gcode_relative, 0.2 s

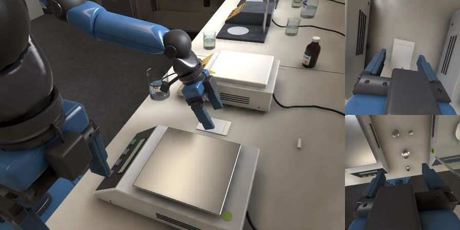R 683 -215 244, 0 0 -100, 0 -100 0, 94. L 736 221 42, 44 1 -90, 1 -100 -1, 80. Camera 884 -319 518, -35 68 -64, 92 39 -8

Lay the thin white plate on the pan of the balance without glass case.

G4 P0
